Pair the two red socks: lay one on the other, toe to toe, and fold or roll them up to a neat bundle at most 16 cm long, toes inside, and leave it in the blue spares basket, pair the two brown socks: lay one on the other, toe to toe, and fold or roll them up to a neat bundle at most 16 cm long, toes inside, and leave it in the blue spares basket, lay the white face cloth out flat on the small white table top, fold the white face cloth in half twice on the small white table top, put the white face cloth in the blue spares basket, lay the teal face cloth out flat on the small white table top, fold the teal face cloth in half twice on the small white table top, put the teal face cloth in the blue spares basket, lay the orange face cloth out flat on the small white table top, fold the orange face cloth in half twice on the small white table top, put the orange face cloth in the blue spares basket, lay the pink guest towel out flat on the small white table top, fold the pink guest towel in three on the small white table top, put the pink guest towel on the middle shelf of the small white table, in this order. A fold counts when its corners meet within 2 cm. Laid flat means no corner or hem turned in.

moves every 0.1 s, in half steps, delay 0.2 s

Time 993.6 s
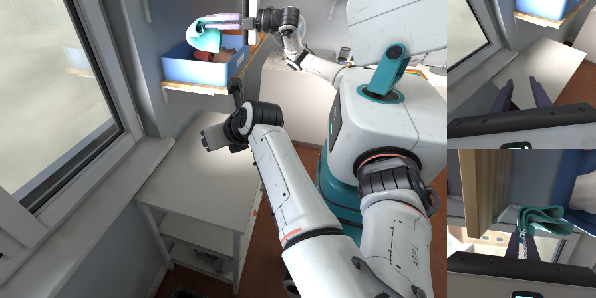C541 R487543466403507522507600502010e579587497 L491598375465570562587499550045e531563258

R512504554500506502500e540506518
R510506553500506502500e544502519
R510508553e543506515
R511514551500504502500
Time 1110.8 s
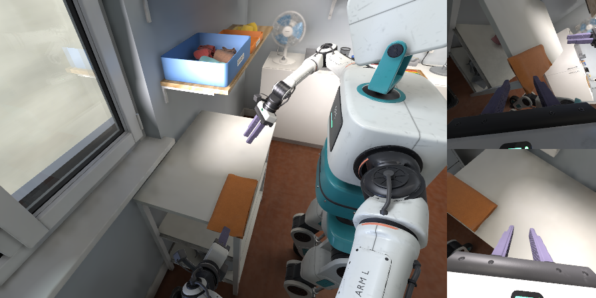C541 R523662455454588495483496598040e613588507 L495681345521558579545423545062e532599254

L500522502517488474500
L507526509515490473500
L515530514513492473500
L517524514511494477500e488530521
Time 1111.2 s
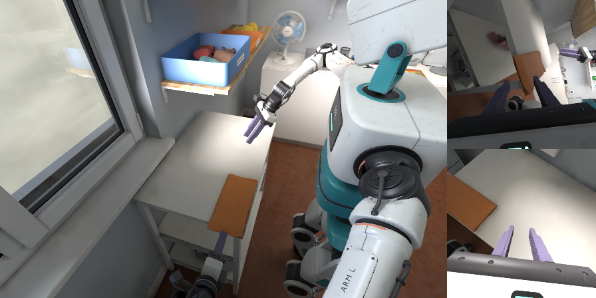C541 R523662455454588495483496598040e613588507 L494686344524543587524411537062e529606258

Re498494502 L515518512508496485500
L507508507505498492500
hold
hold
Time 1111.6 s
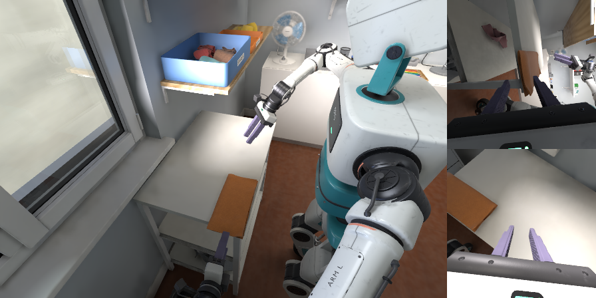C541 R523662455454588495483496598040e613588507 L497691347526533591509405531062e527613262

hold
L505500511
L510500521
L513498534
L514498540
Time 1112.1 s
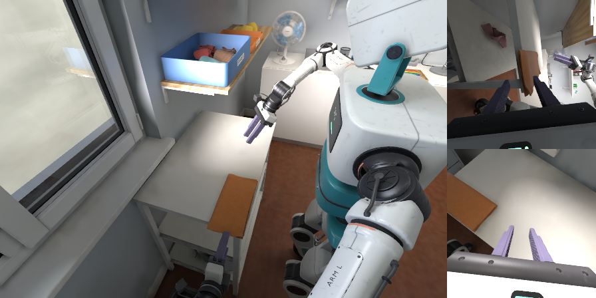C541 R523662455454588495483496598040e613588507 L498691348526532591509405531062e527614263

L511498533
L508500523
L503500512
hold
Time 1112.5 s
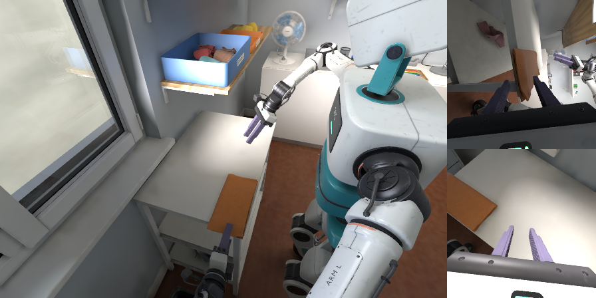C541 R523662455454588495483496598040e613588507 L501690355526532591509405531062e527614263

hold
L500500500500500500460
L500500500500500500460
L500500500500500500460
L500500500500500500460
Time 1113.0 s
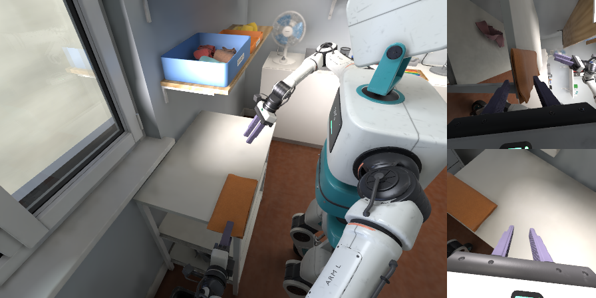C541 R523662455454588495483496598040e613588507 L501690357526532591509405531059e526615263

L500500500500500500463
hold
hold
hold
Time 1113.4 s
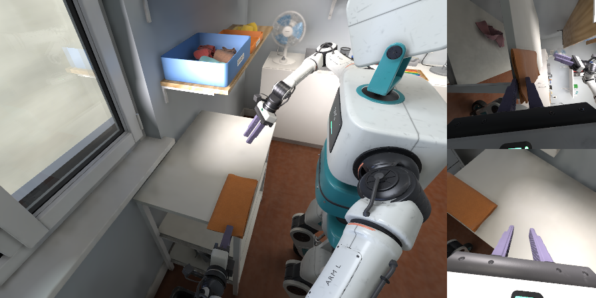C541 R523662455454588495483496598040e613588507 L501690357526532591509405531021e526615263

hold
hold
L500504498
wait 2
L500484500492500501500
L498466502485500504500
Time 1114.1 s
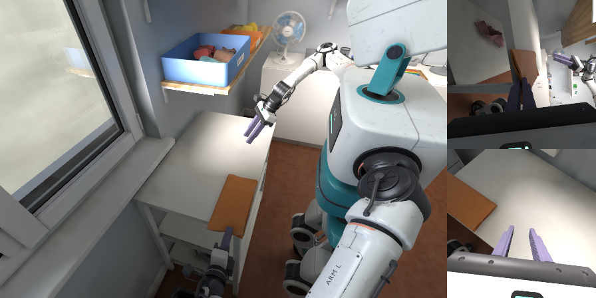C541 R523662455454588495483496598040e613588507 L501690357526532591509405530006e526615263

L501454506477500508500
L507452513471500509500
L506454521469500509500
L505460525469502509500
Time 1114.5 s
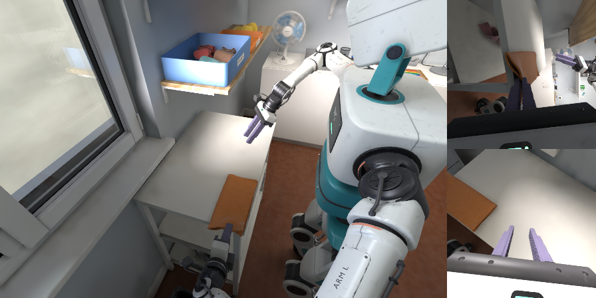C541 R523662455454588495483496598040e613588507 L501684358525542587512409540005e528607259

L507464527467502511500e483448504
L509466527467500511500e476450514
L511466531469500511500e467450525
L511468533467502511500
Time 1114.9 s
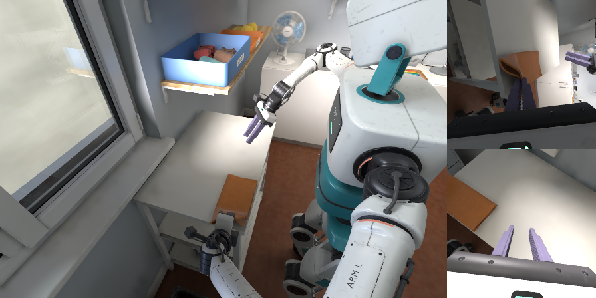C541 R523662455454589495483496598040e613588507 L503675363521563575519423561005e527595257

L508468537467502509500
L508468541467502509500
L512474541467502509500
L512480539465500508500
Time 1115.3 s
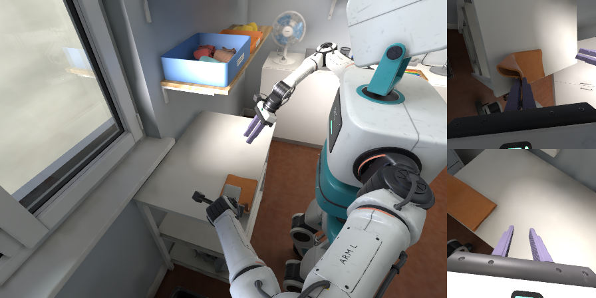C541 R523662455454588495483496598040e613588507 L505667371516581557525441577005e518583265

L514488540465500508500
L512496539467500507500
L514504540467500505500
L518512542467500505500
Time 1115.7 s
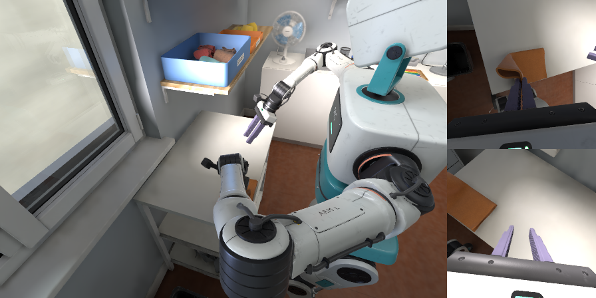C541 R523662455454589495483496598040e613588507 L508663380510594534530465589005e507570286

L517516546467500507500
L517520546467500507500
L515526550467500509500
L516532556471500511500
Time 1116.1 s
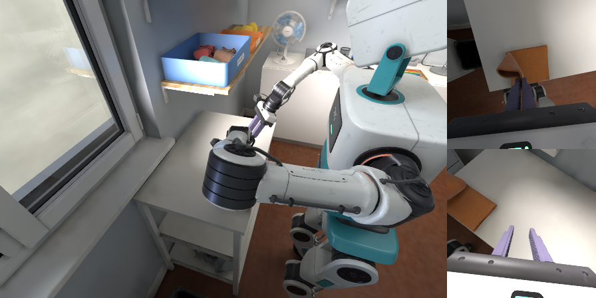C541 R523662455454589495483496598040e613588507 L512666389506599510531489595005e503564313

L516542556475500511500
L516552554479500510500
L517554552485500508500
L517546548489500507500
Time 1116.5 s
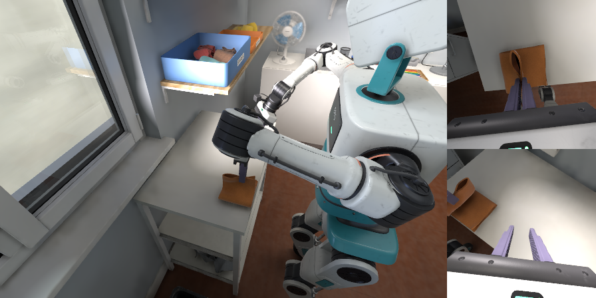C541 R523662455454589495483496598040e613588507 L516675402498599484530516594005e509571349

L514534540493500505500e521550547
L511524529e510546523
L504514515e503526508
Le500512502
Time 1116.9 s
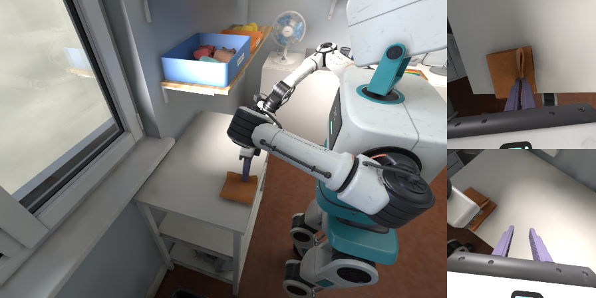C541 R523662455454588495483496598040e613587507 L519683411494597477529524593005e514579360

hold
hold
L500500502
L502504504500500500514e500514502
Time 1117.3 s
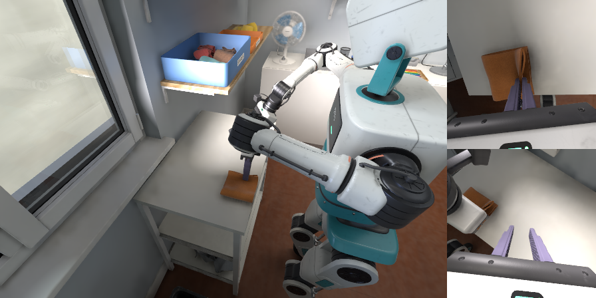C541 R523662455454589495483496598040e613588507 L520685413494597477529524593005e514583361

L502504504498500500504
L500502504500500500517
L501500506
L503500510500500500515
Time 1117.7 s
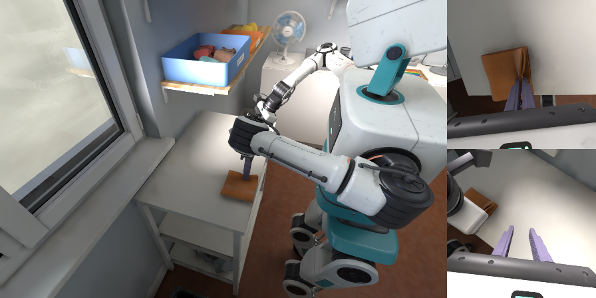C541 R523662455454588495483496598040e613588507 L520685414494597477529524593005e514585361

L505500513
L503496512
L501488508
L502480504
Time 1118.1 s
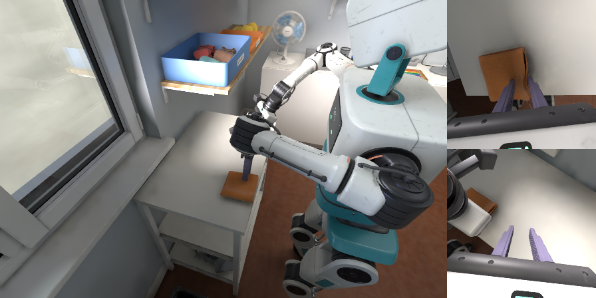C541 R523662455454588495483496598040e613588507 L521685416494597477529524593034e515586362

L500468500
L498458496
L497450492
L495450489
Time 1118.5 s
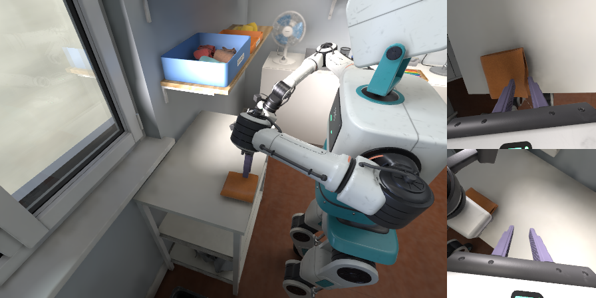C541 R523662455454588495483496598040e613588507 L521681417494597477529524593034e515583362

L495468493
hold
hold
hold
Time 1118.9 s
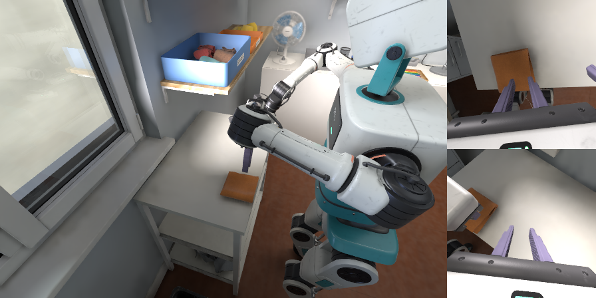C541 R523662455454588495483496598040e613588507 L520671415494597477529523593034e514577359

R512500515496508500505 L502504496502500498491
R525502533490516497515 L507508491506500497480
R532506538485520494500 L513512489511500495500
R535508532483524492518 L519514490513500495474
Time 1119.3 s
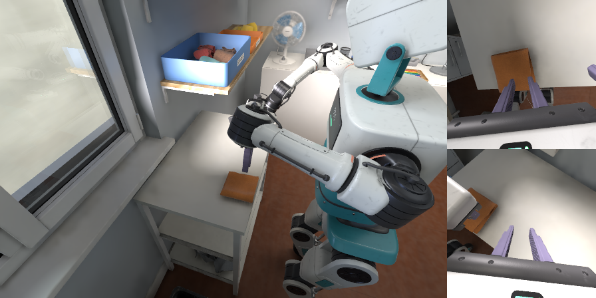C541 R524662456454589495485497599040e615588507 L520672415494597478529523593034e513577359

R535510514481526492500 L521516492511500495500
R533512495481524492509 L525520497511500495494
R532516487481524490500 L526524501511500495500
R532518483479524488507 L526526503509500495500
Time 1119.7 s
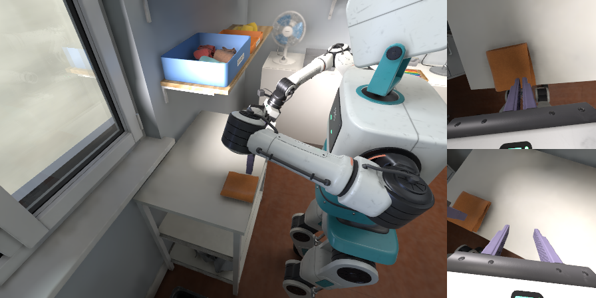C541 R531664463457590492503511599064e627589506 L524675413498599486530514594007e510577353

R532520481479524488500 L524526503506500497500
R532520481481524488507 L520526502506500497500
R531520477481522488500 L516526502506500497500
R529520475481520488503 L512524499506500499500
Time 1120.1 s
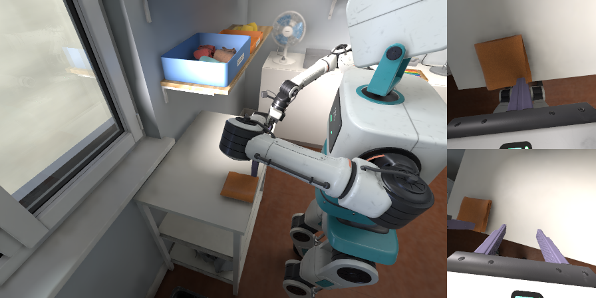C541 R538667460462591485522525594080e630589506 L529680413501600492530507595000e508580351

R524518480483518488500 L510518499504500498500
R518514486489512493500 L506510501504500498500
R507508493494506497500 L502506500
R502502496498502498500
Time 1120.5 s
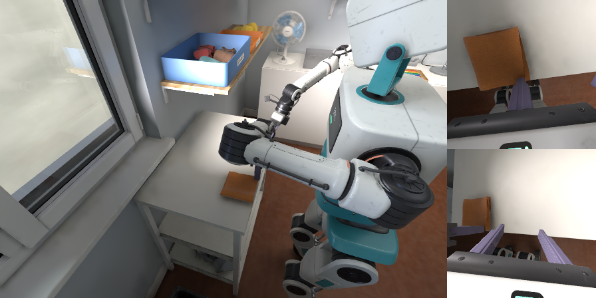C541 R544672456467592478539535585090e632590505 L532685413503600497530502595000e508583351

R500500500 L500500500
hold
hold
L500502500
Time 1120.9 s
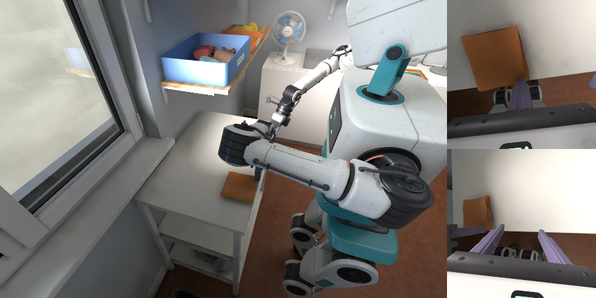C541 R545673455468592476543536583090e632590505 L533686413503600498531501595000e507583350

L500504500
L500506500
hold
L500504500
L500506500
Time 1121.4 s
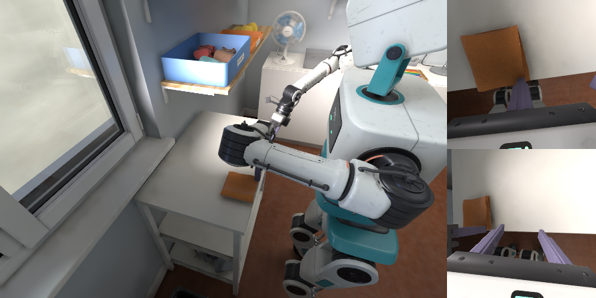C541 R545673455468592477542536583090e632590505 L533687413503600498531501595000e507584350

L500506500
L500504500
L500504500
L500506500
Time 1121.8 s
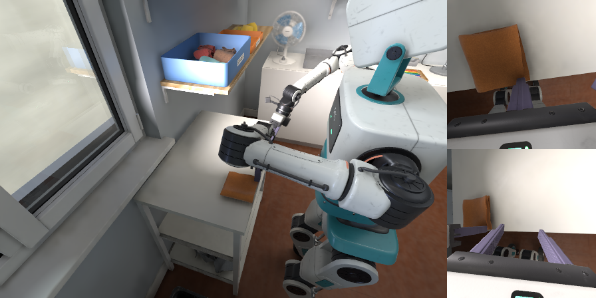C541 R545673455468592477542536583090e632590505 L533688413503600498531501595000e508585350

L500506500
L500504500
hold
L500504500
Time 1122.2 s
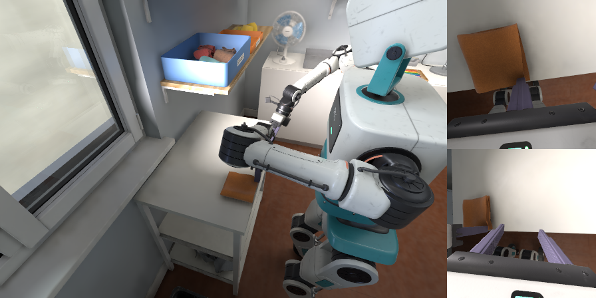C541 R545673455468592476542536583090e632590505 L533688413503600498531501595000e508585351

hold
hold
hold
L498490500
L496480500
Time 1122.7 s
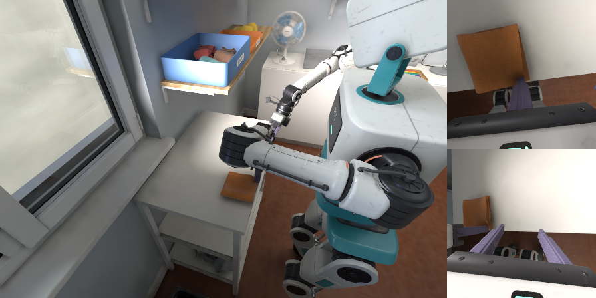C541 R545673455468592477542536583090e632590505 L533689413503600498531501595000e508585351

L490472499
L482470498
L472480495
L465490490
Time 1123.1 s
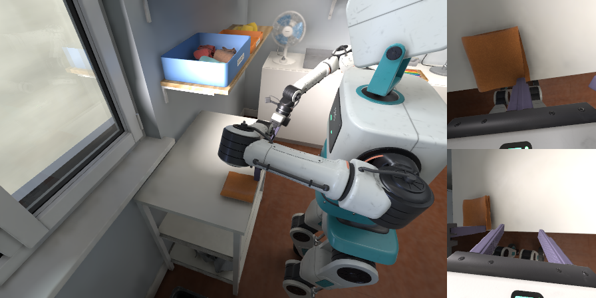C541 R545673455468592476542536583090e632590505 L532685413503600498531501595000e507583349

L461496488
L459498486
L460504484
L461508486
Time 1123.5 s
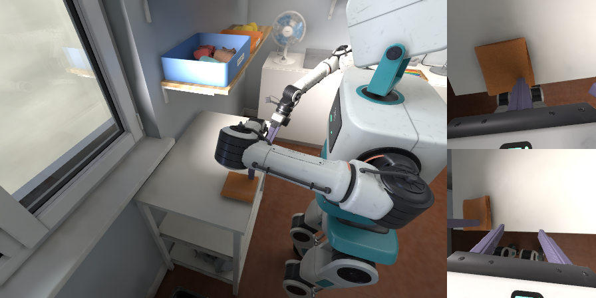C541 R545673455468592476542536583090e632590505 L524682411503600498530501595000e505581345

L471512491
L483510494
L492506497
L496502500
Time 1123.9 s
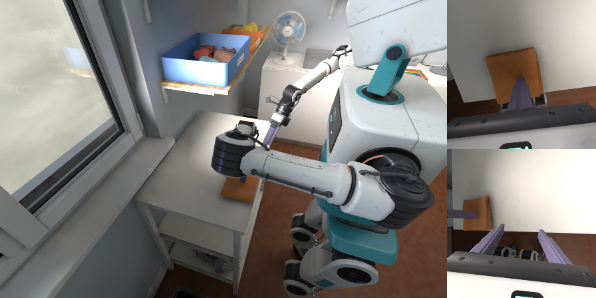C541 R545673455468592476542536583090e632590505 L516684408503600498531501595000e503583341

hold
hold
hold
hold
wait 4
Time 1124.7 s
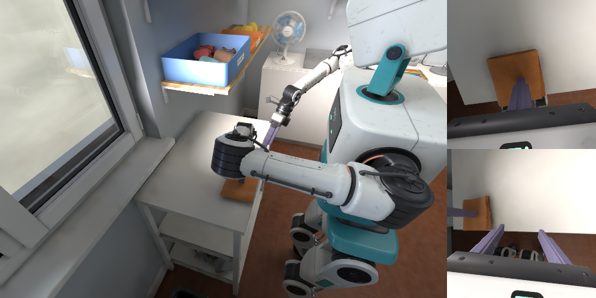C541 R545673455468592476542536583090e632590505 L515684408503600498531501595000e503583340

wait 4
L500506500
L502514500
L502516500
L500514500
hold
L500502500
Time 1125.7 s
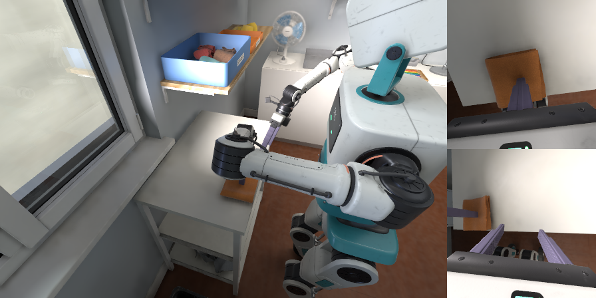C541 R545673455468592476542536583090e632590505 L515687408503600498531501595000e504585341

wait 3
L500502500
hold
hold
L500502500
hold
L502502498
L508502497
L513502495
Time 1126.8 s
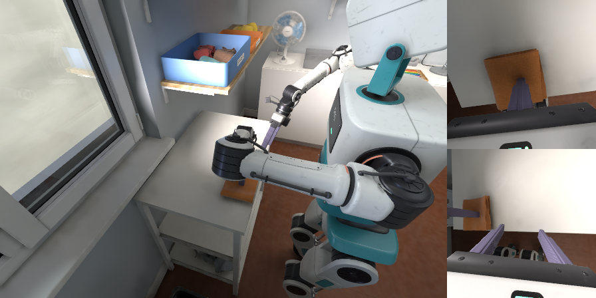C541 R545673455468592476542536583090e632590505 L515688408503600498531501595000e504585341

L515500496
L515502496
L515502496
L515502496498502500500
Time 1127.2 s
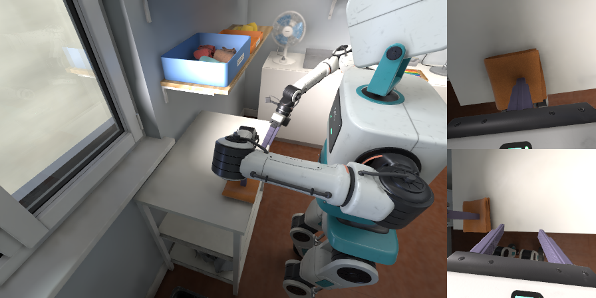C541 R545673455468592476542536583090e632590505 L518688407503600498531501595000e504585341

L515502496
L515502494
L515502494
L510502497
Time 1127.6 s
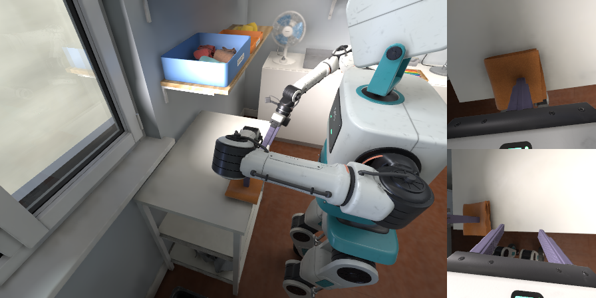C541 R545673455468592476542536583090e632590505 L521688406503600497531502595000e504585342

hold
hold
hold
L500478496504498498500
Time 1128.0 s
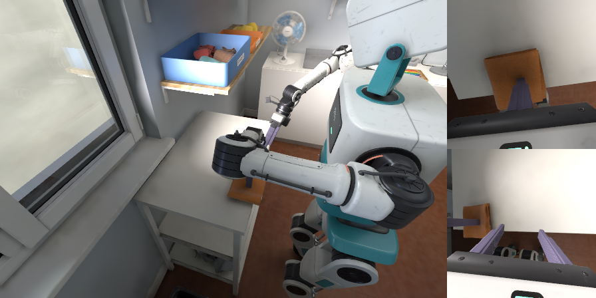C541 R545673455468592476542536583090e632590505 L523688406503600497531502595000e504584342

L499454494508498497500
L491436489512502497500
L484428480516508498514
L475430467520514500507
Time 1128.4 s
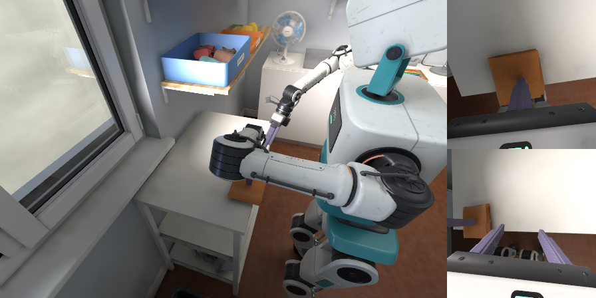C541 R545673455468592476542536583090e632590505 L523681405504600501531497595000e503581338

L466436458522518502509
L458440459521520506500
L454444463519522510497e511476399
L458444463519522514500e518478405
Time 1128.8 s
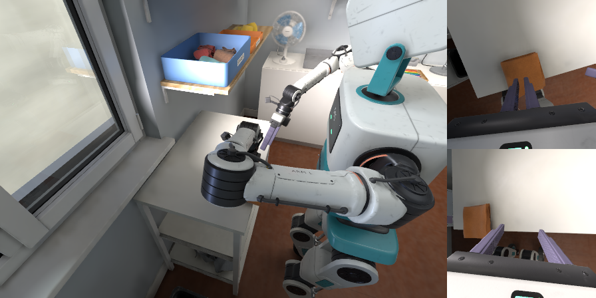C541 R545673455468592476542536583090e632590505 L516666397504599517541483590005e500574317

L464440462518522516500e526480406
L470438461516522518500e530490407
L474440461514522518505e535492413
L474440461514522520500
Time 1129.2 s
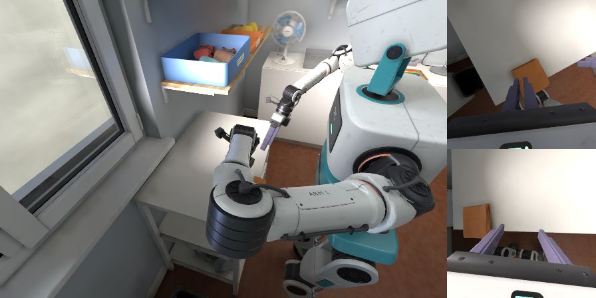C541 R545673455468592476542536583090e632590505 L508653389497595531558476578011e504569295

L474440463512520521500
L473436469512518521500
L473430475512518523504
L475422475511516525500
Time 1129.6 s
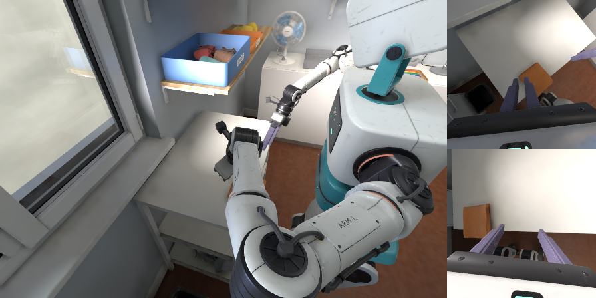C541 R545673455468592476542536583090e632590505 L502639381488590543573479565016e513569276

L476414475511514525500
L478410484513510526500e541498458
L481410492512508523500
L482410496512504521500
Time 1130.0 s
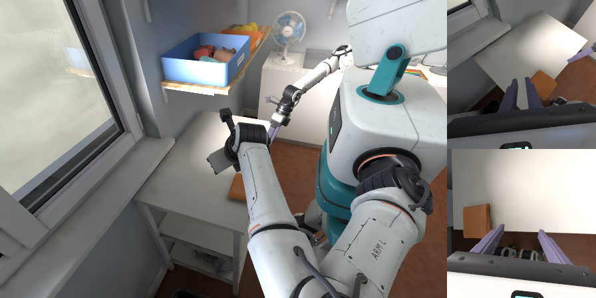C541 R545673455468592476542536583090e632590505 L496621375477582553583488554020e522570263

L480414498512502519500
L484430500508502515500
L488452501505500511500
L494474501503500506500
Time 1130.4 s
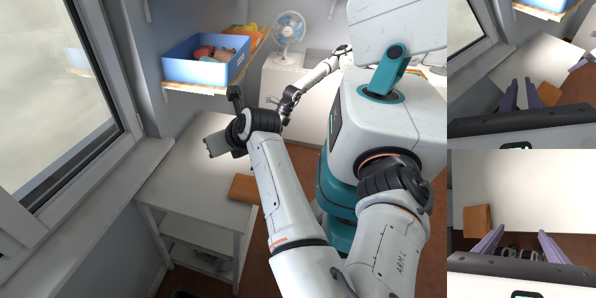C541 R545673455468592476542536583090e632590505 L493602374467572561586497551020e528569258

hold
hold
hold
R502508484494500499500
R504516466488502499500
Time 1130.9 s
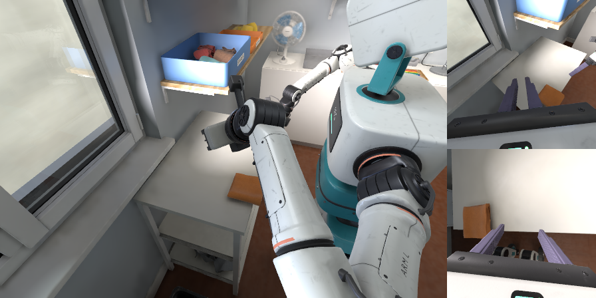C541 R545673455468592476542536583090e632590505 L492597374464570562586499550020e529569258

R503524450484502500500
R504528440482502500500
R505528436480502500500
R503526436482502500500
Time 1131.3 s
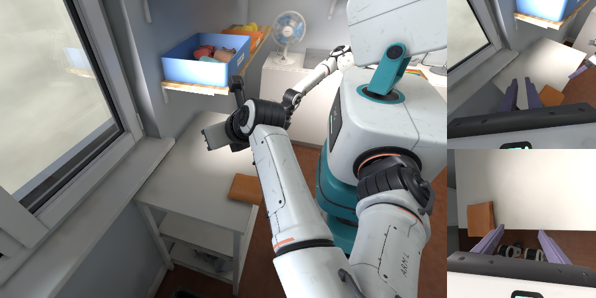C541 R546676448468590470543542580090e629591506 L492597374464570562586499550020e529569258

R499526438482504502500
R497524437482506502500e460520500
R495524437481508504500
R491522435481508506500
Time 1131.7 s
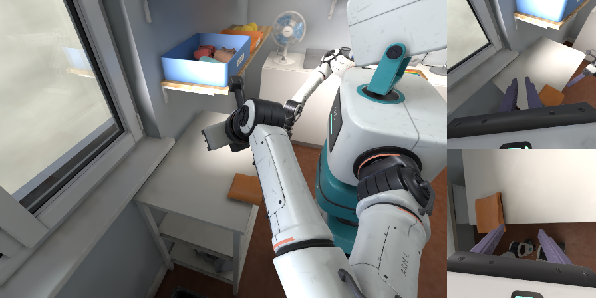C541 R546683434467584458545553572090e622595506 L492597374464570562586499550020e529569258

R491520433481506508500
R487518434483506510500
R483514434485504508500e494572479
R477510437487504507500e497576474
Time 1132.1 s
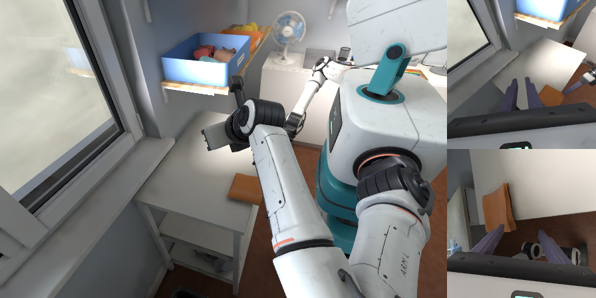C541 R544688420461576448546565561090e615604505 L492597374464570562586499550020e529569258

R468508444491506507500e497574468
R461504450493506507500e496572463
R464500460495506506500e497560468
R475500473498506502500e501546474
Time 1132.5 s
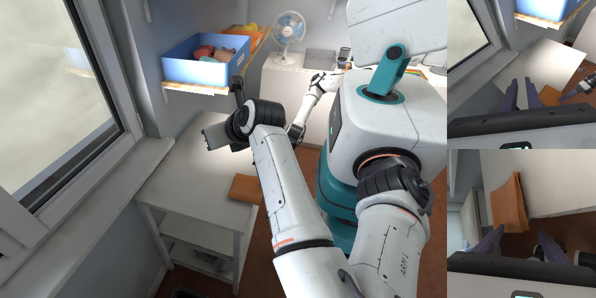C541 R539691406455569443544573553090e613620499 L492597375464570562586499550020e529569258

R487500487
R496500498
hold
hold
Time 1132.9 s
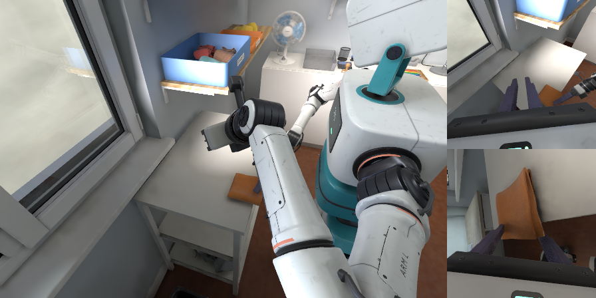C541 R533691400452566443544575550090e612630494 L492597374464570562586499550020e529569258

R493498505
R489498509500500500486
R491500507
hold
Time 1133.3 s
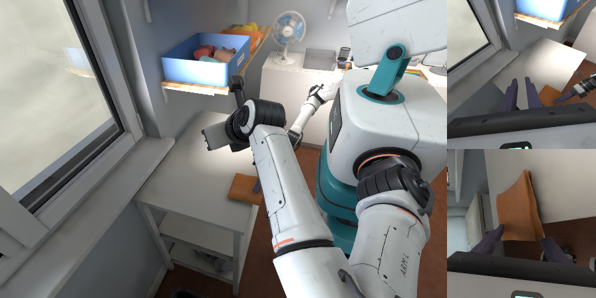C541 R532691401451566443544575550090e612630494 L492597374464570562586499550020e529569258

hold
hold
hold
R500498500500500500486e509506495
